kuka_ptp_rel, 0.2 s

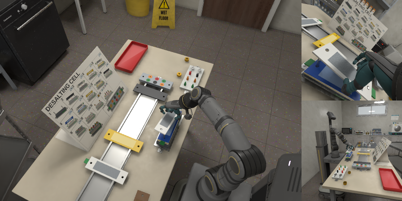R joints 46 -15 -3 120 36 56 -55, 349 -180 115, 2 15 -99, 99 -11 0, 32, tips 13 9 93, 14 70 93, 5 38 53. Torso joints 386. Base. Camera 190 391 1033, 24 -54 -80, -92 -40 0

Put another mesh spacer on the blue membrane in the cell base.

PTP_REL {A1 -0.25, A2 0.50, A3 -1.13, A4 -0.48, A5 0.41, A6 2.01, A7 -3.54}
GRIP(16.9)
